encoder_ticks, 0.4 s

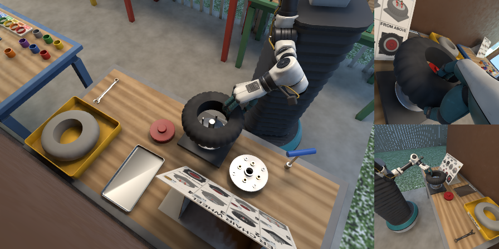R joints 13 -5 93 -54 -84 66, 466 -331 174, 10 -24 -97, 32 -91 26, 48, tips 15 15 124, 24 78 126, 7 79 126, -10 43 56, -22 41 51. Torso joints 462. Base. Camera 961 -440 887, -51 -7 -86, -13 99 -1
2192,1988,3108,1439,1088,2797,48,15,15,124,24,78,126,7,79,126,-10,43,56,-22,41,51,462,0,0,2048

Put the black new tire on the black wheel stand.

2157,1989,3024,1403,1169,2899,33,19,51,114,22,59,121,6,61,120,-10,43,56,-21,41,51,462,0,0,2048
